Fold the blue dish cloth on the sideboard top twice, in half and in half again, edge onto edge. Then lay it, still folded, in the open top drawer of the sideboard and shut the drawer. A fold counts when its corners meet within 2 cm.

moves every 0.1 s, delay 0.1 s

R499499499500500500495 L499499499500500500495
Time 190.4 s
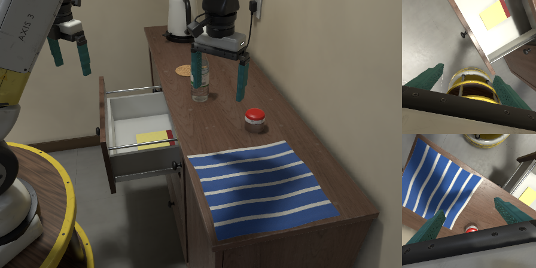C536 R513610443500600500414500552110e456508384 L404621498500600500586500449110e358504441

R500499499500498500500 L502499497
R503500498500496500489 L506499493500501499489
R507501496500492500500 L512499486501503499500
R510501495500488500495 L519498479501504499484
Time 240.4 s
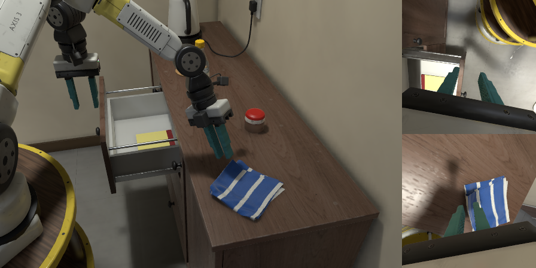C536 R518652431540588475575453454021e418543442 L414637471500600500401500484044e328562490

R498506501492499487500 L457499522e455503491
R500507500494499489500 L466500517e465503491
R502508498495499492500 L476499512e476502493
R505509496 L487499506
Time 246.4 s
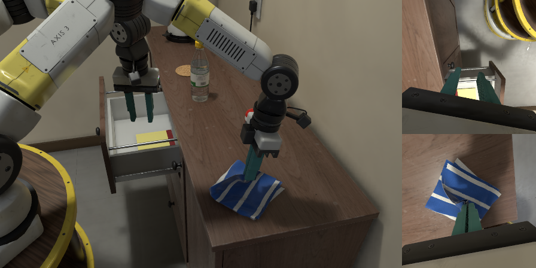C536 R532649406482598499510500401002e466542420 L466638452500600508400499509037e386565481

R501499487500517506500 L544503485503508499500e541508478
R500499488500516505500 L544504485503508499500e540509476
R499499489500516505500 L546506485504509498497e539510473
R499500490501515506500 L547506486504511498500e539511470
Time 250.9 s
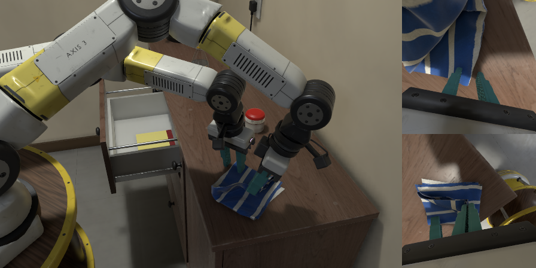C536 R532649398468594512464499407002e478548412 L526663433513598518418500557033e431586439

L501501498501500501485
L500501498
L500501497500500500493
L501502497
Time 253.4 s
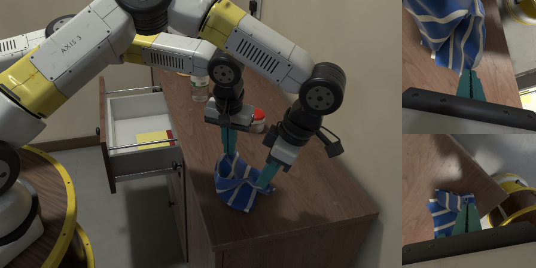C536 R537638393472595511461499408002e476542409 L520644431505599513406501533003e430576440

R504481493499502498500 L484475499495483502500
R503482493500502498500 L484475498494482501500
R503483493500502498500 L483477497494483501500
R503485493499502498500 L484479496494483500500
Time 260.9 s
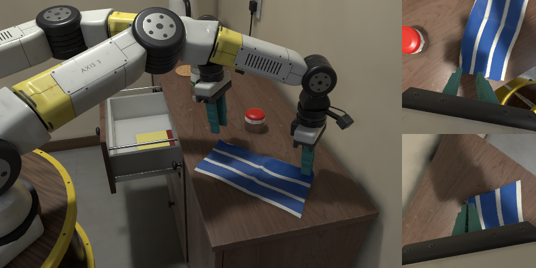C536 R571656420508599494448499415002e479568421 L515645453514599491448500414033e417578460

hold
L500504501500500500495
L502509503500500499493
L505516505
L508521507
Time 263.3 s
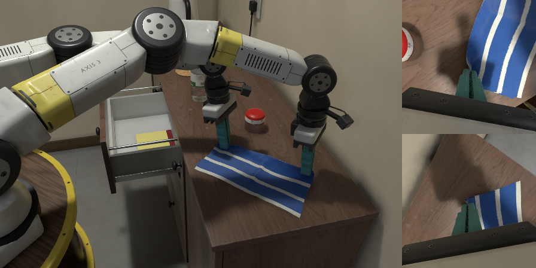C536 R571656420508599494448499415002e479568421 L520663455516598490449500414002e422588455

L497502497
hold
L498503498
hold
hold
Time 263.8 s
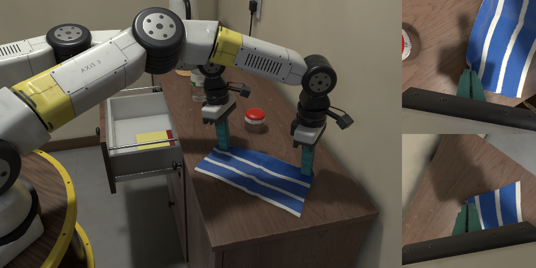C536 R571656420508599494448499415002e479568421 L520663454516598491449500414002e421587455

hold
R498498499501501499500 L498498499500502499500
R498496498502502498500 L499491499501503498500
R499492496503505497500 L502481501503505496500
R499488494505507495500 L504474501505507495500
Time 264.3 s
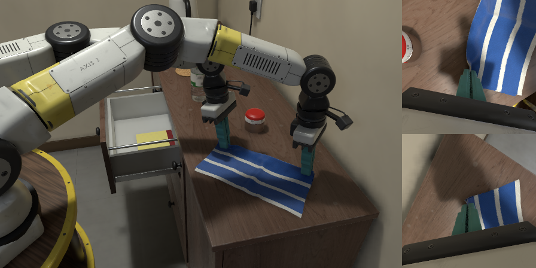C536 R571655420511599496445503417002e478565422 L521659454518598492445503417002e420585457

R499483490506509493500 L508471501506510493500
R499478486507512492500 L512471502507512492500
R499475485509513492500 L515471503508513491500
R498473483509513492500 L517472502509514490500e499493499
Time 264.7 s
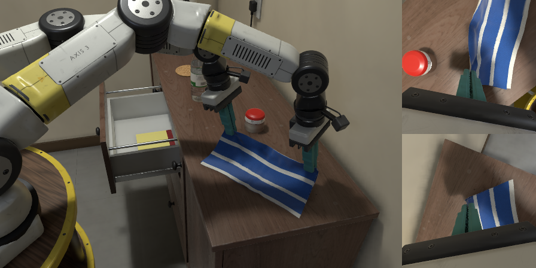C536 R571647414522597505433519428002e472554422 L526647455529596498433519428002e419577458

R498472482509513492500 L519472501509514490500
R498471482509514491500 L521471501509514490500
R497470482509514491500 L523470500509514490500
R496470482509513491500 L524470500508513490500
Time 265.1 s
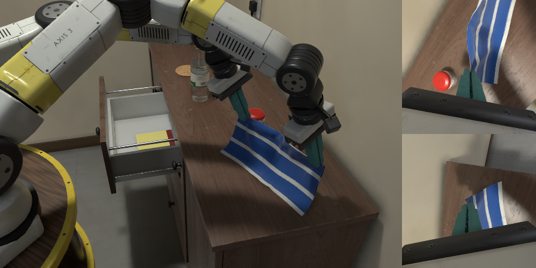C536 R571634407537592513424537448002e466540419 L536634456542591503423538448002e419573456

R496471483508512492500 L523472500508513491500
R496474485507511493500e487482495 L521474500508512492500
R497481488506509495500e491489497 L515480499506508493500
R498488492504506497500 L509487500503505495500
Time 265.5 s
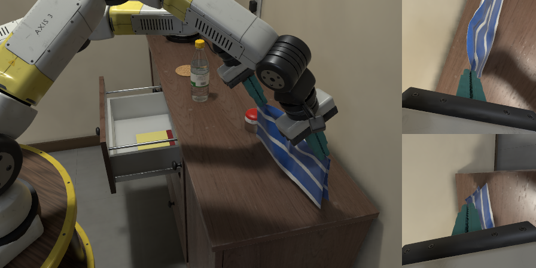C536 R570624400548586516421551466002e460530416 L546624456553585505421551466002e421571452

R498493496502503498500 L503493500
L500497499501501499500
L498499499
hold
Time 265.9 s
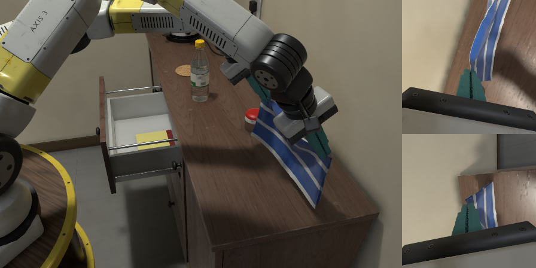C536 R570622399550585516421552469002e459529415 L547622456555583505421554469002e421571452

L498499500
hold
hold
hold
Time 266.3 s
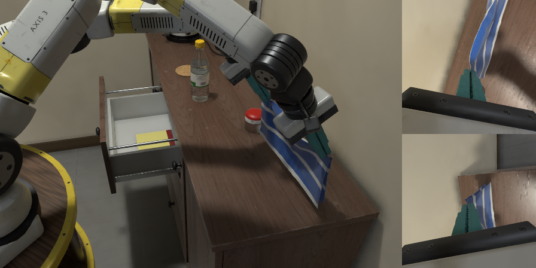C536 R570622399550585516421552469002e459529415 L547622456555583505421553469002e421571452

hold
hold
hold
hold
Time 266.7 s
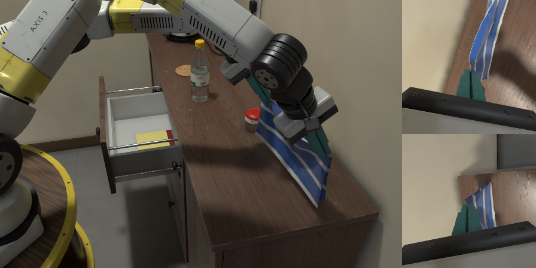C536 R570622399550585516421552469002e459529415 L547622456555583505421553469002e421571452

hold
hold
hold
hold
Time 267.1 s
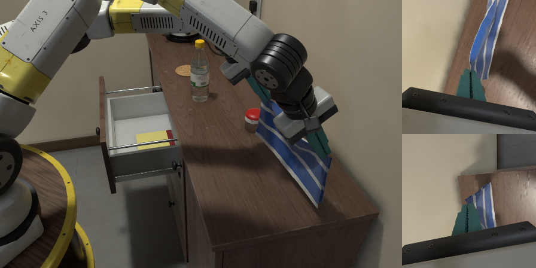C536 R570622399550585516421552469002e459529415 L547622456555583505421553469002e421571452

hold
hold
hold
hold
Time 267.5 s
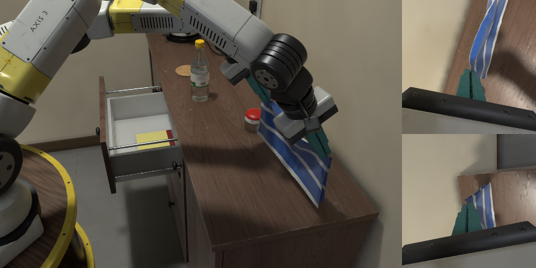C536 R570622399550585516421552469002e459529415 L547622456555583505421553469002e421571452

hold
hold
hold
hold
hold
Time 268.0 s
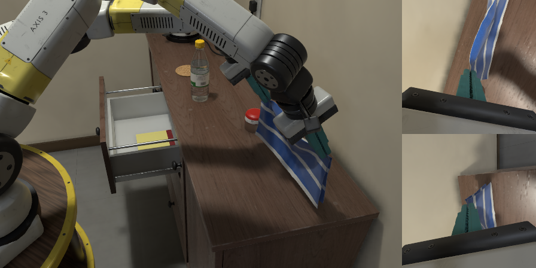C536 R570622399550585516421552469002e459529415 L547622456555583505421553469002e421571452

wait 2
R497501499 L496501499
R495504498 L494504498
R492508497 L491508497
R488511496 L488512495e492507512
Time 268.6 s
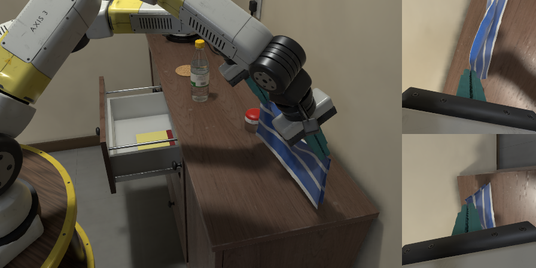C536 R568624399550585516421552469002e459529415 L546624455555583505421554469002e419571455

R482513493 L482513493e488506517
R477512491500500499500 L477513491
R472510489 L472510489
R468508488 L468508487
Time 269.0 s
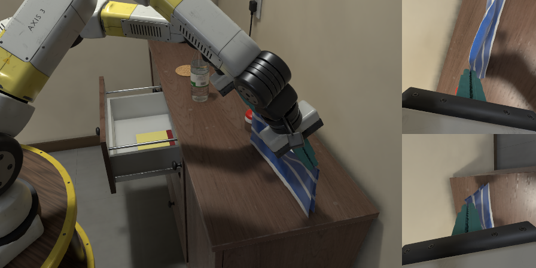C536 R560630395551585516421553469002e456525414 L538630452555583505422554469002e412570464

R467508487e489491498 L466508487500501499500
R466509486501500499500e491494500 L466509487e477496519
R467512486501500498500 L467512488500500499500e479498517
R468515487 L468515488500500498500e481499514
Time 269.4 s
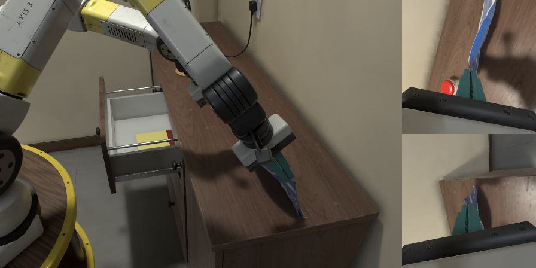C536 R546634390552584517422555469002e451522413 L523634447556582505422555470002e401567472

R470519489501500498500 L470519488501500498500e483502513
R472522489501500498500 L472522489501500498500
R475524489501500497500 L475525490501500498500
R477524491501500497500 L478525491501500497500
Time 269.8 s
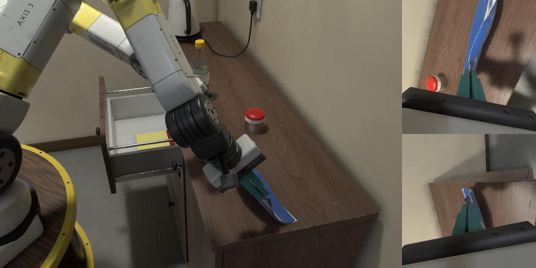C536 R534643385554582518424557470002e453528418 L511644442559580506424558470002e394568477

R481522493501500497500 L482522493501500497500
R486518494501500498500e511525514 L485517494e494515507
R490512496501500499500 L490512496501500499500
R494506498501500499500 L494507497
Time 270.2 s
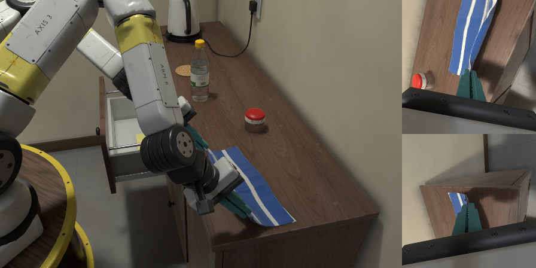C536 R527653382557580519426560470002e457537424 L504653439562578507426561471002e392573480

R496502498 L496503499
R498500499 L498500500
L499499500
hold
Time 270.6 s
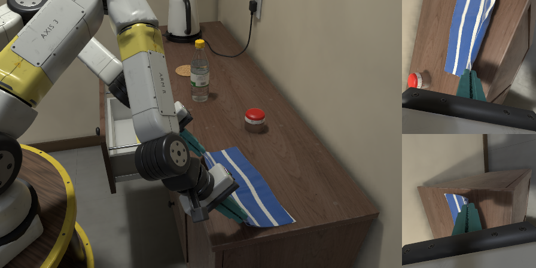C536 R526654381558579519426561471002e458538424 L503654438562578508427561471002e392574480

L499499500500500499500
hold
R499499500500500499525 L499499500500500500526
R498498500 L498499500
R497498499500500500500 L498498499
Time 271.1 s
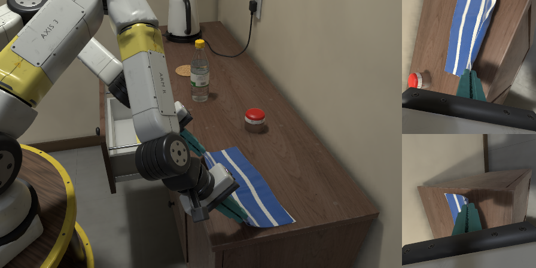C536 R526654382558579519427561471002e458539424 L503654439562578508427562471002e392574480

R498497499 L497497499
R497496499 L496496499
R496495499 L495495500
R494492498 L493492499
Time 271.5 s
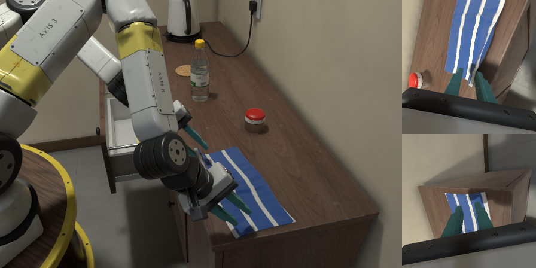C536 R525653381558579519426561471027e457537424 L502653438562578508427562471028e391573481

R491488497 L490488498
R490484498499498500508 L488484497499498500507
R492481501498495501500 L487481495498496500500
R497482505497492503514e486480490 L488482494497493501513
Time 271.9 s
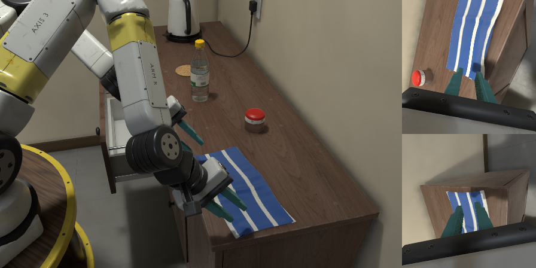C536 R522647381557579520427561468027e452529421 L498648438562578508427561469028e387567481

R504485510496488504500e489483490 L491484492495489502500
R510488515495486505506e494486490 L495487490493486502518
R513490517495484506500e498490491 L498490489493485502500
R515490517494483505506 L499491489493485503506
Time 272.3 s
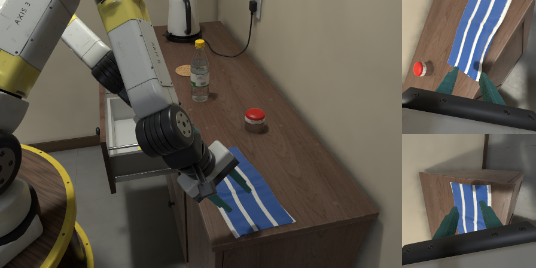C536 R524641386548585524431553451047e449523416 L495641434558580512433556451047e390564479

R516491516494483505500 L498490489493484503500e513499492
R515491517494484506506 L498490490493484502506
R515491517494484506500 L498491489493484502500
R511493513495487504500 L498492491494488502500e510506495
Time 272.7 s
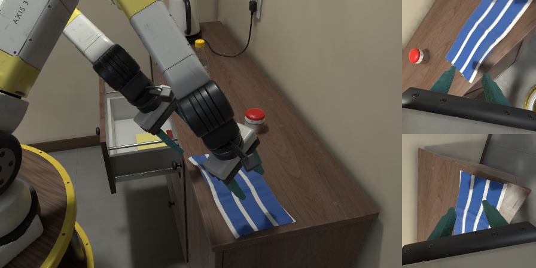C536 R532637394533591526442542430059e451523415 L495638429552584516445547431059e396563475

R504497506 Le506524503
Le503536508
L499500500500500500500e504540507
Le504540504
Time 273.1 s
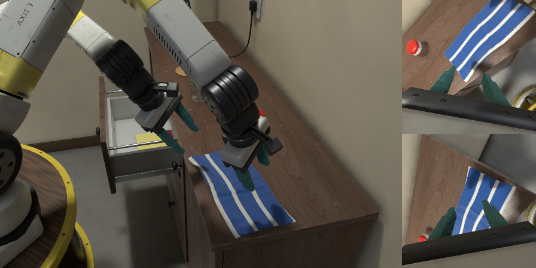C536 R534636396529592526447538424059e452524415 L494636428549586517450543425059e398576477

Le504540502
L499499500e504540500
Le505539497
R500498501500498501506 L499498499500498500506e506534494
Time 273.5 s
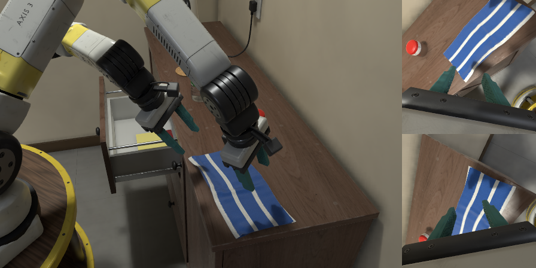C536 R534637396529592526447538424059e452524415 L495636428549586516450543425059e400593477

R506495508497492503500 L499495495497492501500e510518491
R512492514495486504500 L499492490494487502500e514504489
R512492516494483505500 L500492489493484502500e516496488
R509493515494483506500 L502493489493484502500e515489488
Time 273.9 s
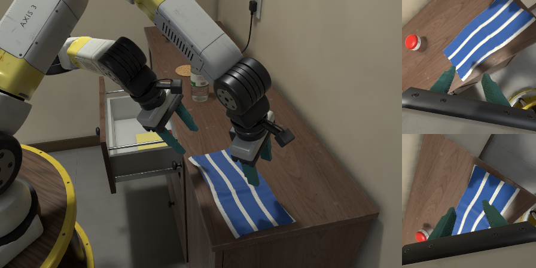C536 R538634401520595525457531415060e455528417 L495634425544588517460537416062e405597472

R505494515494483506500 L505494489493484502500
R502495514494483505500 L508495489493484502500
R500495514495483505500 L510496489493484503500
R499496514495483506500 L510496490493484503500e517500482
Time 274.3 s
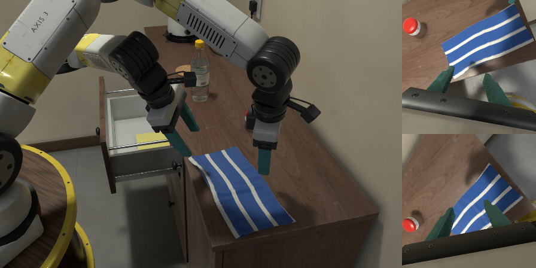C536 R540632407506598519479520404065e459532419 L498632420537591518482526405065e413593465

R498497513494484506500 L511497489493485502500e516502483
R498497513494484505500 L511498489493485502500e515501483
R498496513494483505500 L511496490493484502500e514499482
R498496512494483506500 L511496489493484502500e514499482
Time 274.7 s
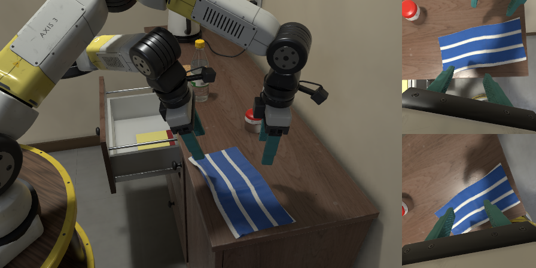C536 R540631413493599510503510401065e462538421 L503631416529595515505514401065e420593457

R498497512494483506500 L511497489493484502500
R498497512495484505500 L511497489493485502500
R498497511495486505500 L510497491493487501500
R499496508496488504500 L508497492494489501500
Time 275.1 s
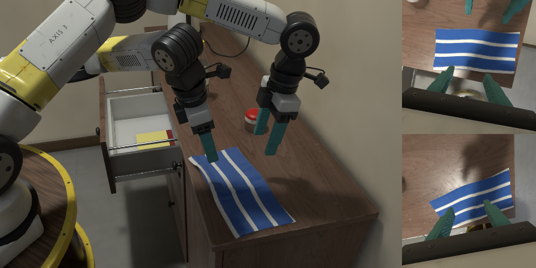C536 R540630419484599498528502404065e465544422 L509630411522597511528504404065e425592450

R499497506497491503500 L505498494496492501500e507504488
R498498504498495502500 L503498496498495500500e506507490
Le503505495
R499499500500499500500 L499499500500499500500
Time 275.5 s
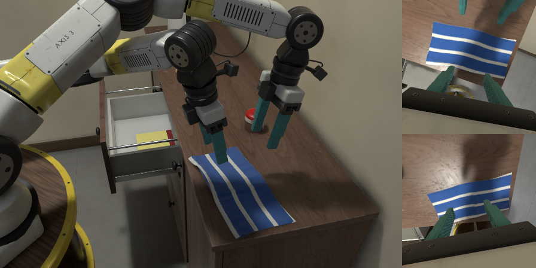C536 R540629421480598491539499408065e467546423 L512630409519598507538499407065e428593446

hold
hold
R497505499 L500504500
R495511498 L501511501e499500502
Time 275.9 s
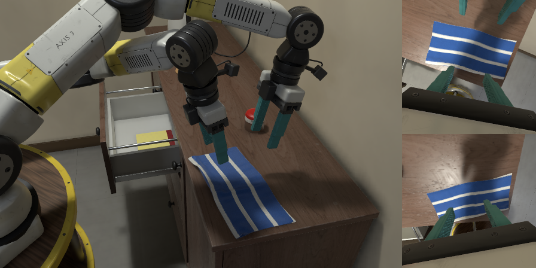C536 R540630421480598491539499408065e467546423 L512630409519598507538500408065e428593446

R493521497 L503521502e497497505
R491529497 L505529503e497498505
R490536496 L507536504
R489540496 L507540504
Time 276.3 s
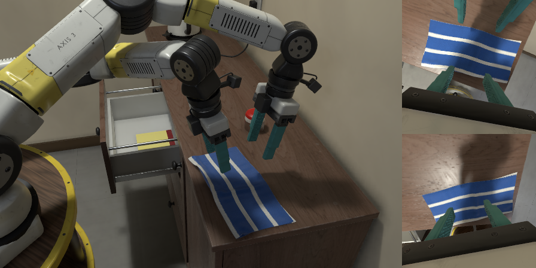C536 R537641420480598491539500408065e466550426 L514641410519598508539500408065e427594447

R490538496e500519510 L507538503
R492532497 L505532502
R494525497 L503525501e500516497
R496518498 L501517500e500513498
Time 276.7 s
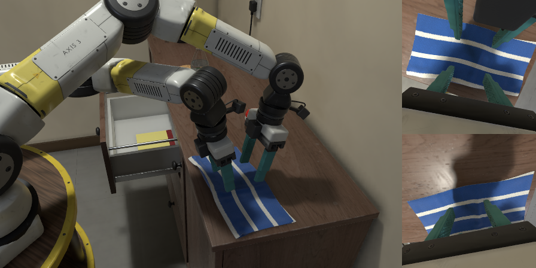C536 R534657419480598491539500408065e466557429 L517657412519598508539500408065e427601446

R497510499 L500511500e500508498
R497505499 L499506500
R498502500 L499502500
hold
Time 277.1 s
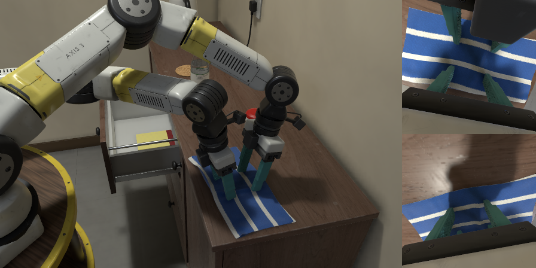C536 R533662418480598491539500408065e466558429 L518662412519598507538500408065e427603446

hold
hold
R499499499 L499500500
R499501499 L499502500
L499504500
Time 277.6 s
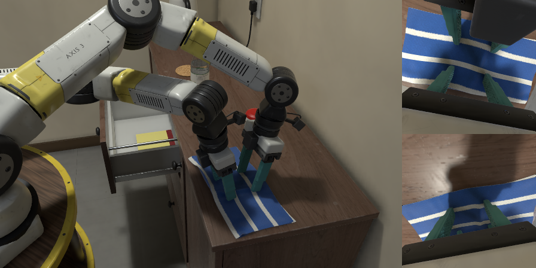C536 R533662418480598491539500408065e467558429 L518662412519598507538499408065e427604446

R498501499 L499504500
R498502500500500499494 L499504500500500500494
R499503500 L499505500
R499504500500500500490 L499504500500500500490
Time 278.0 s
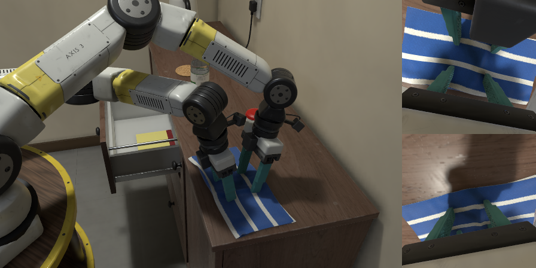C536 R533663418481598491539499408065e466559430 L518663412519598508539500408065e427604446

R498503500500500500490 L499504500500500500490
R498503500500500500490 L499504500500500500497
R499503500500500500497
R499503499499500500492 L498504500500500499496
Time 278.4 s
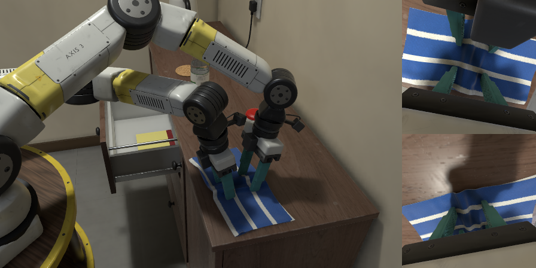C536 R533663418481598492539500408055e467558429 L518663412519598508539500408053e427604446

R498502499 L499504500
R498502499500500500500 L499505500500500500495
R498503499500500500497 L498505499
R498503499500500500492 L498504499500500500496
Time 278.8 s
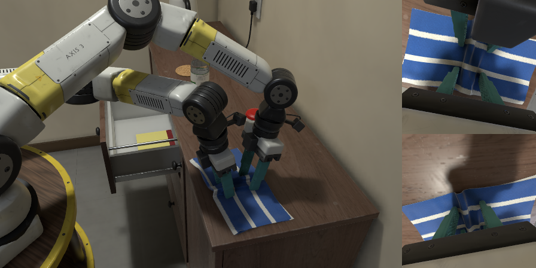C536 R533663418481598492539500408045e467559429 L518663412520598508539500408045e427604446

hold
R498503499499500500497 L499504500500500500496
L498505499
R498503500500500501496 L498505499500500500496
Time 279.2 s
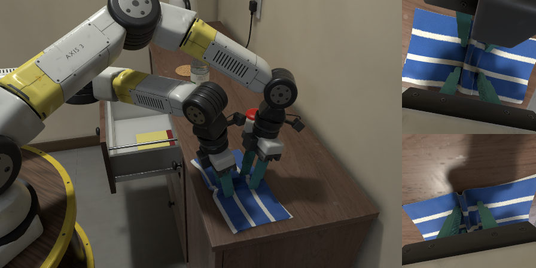C536 R533663418481598491539499408038e467559429 L518663412520598508539500408038e427603446

R497502499 L499504500
R498502499500500500496 L499504500500500500495
R498503499 L498505499
R498503500499500500496 L498504499500500500496
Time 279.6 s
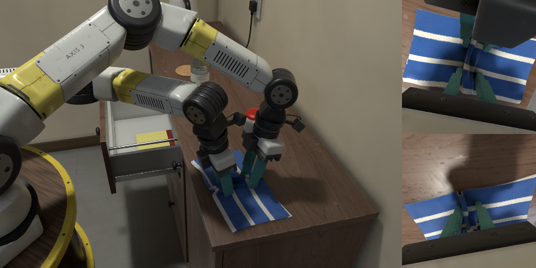C536 R533663418481598492539500408031e467558429 L518663412520598508539500408030e427603446

hold
R498502499500500500495 L499505500500500500496
R498503500 L498505499
R498503499500500500497 L498505499500500500495
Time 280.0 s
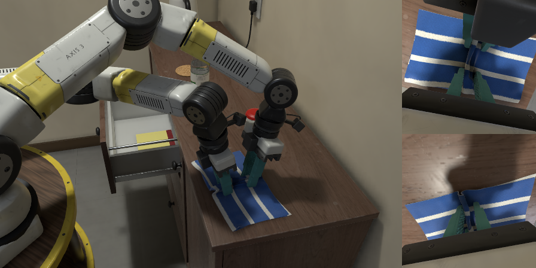C536 R533663418481598492539500408022e467559429 L518663412520598508539500408023e427603446

R498502499 L499504500
R498502499500500500495 L499504500500500500496
L498505499
R498502500500500500496 L498505499500500500496
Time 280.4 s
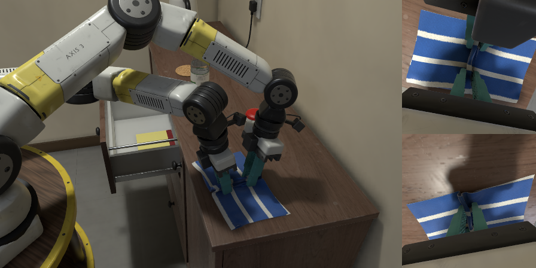C536 R533663418481598492539500408016e467558429 L518663412520598508539500408016e427603446

hold
R498502500499500500494 L498505500500500500494
R498503500499500500494 L498505499500500500494
hold
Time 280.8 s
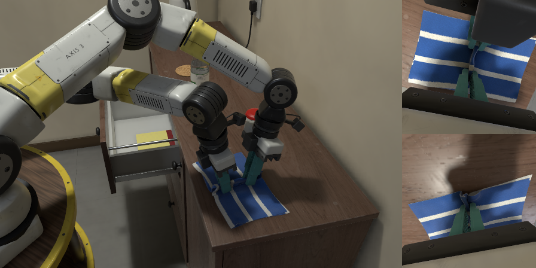C536 R533663418481598491539499408008e466559430 L518663412520598508539499408007e427603446

R499502500 L498505499
hold
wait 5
R499503500501500500505 L497505499500501500506
L496505498
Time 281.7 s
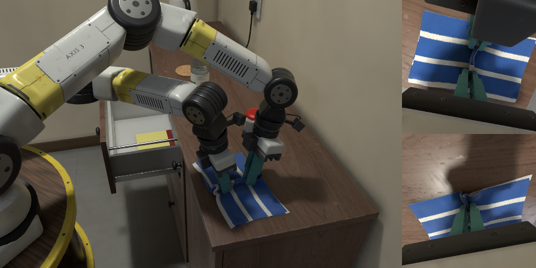C536 R533663418481598491539499408008e467559429 L518663412520598508539500408007e426603446

R499502500500500500512 L497505498500500501513
L498505499
R499502500500500500519 L498505499500500500513
R499502500 L497505499500500500500
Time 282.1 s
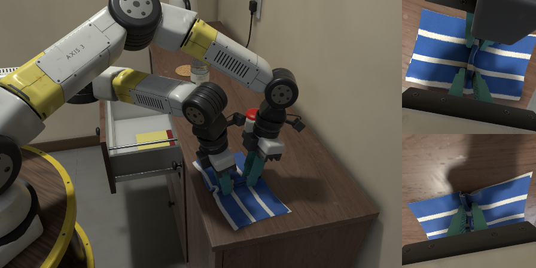C536 R534663418480598491539500408026e467559429 L518663412520598508539500408027e427603446

R499502500500500500507 L497505499500500501507
R498502500
R498502500500500499508 L498505499500500500508
R499502500 L497505499
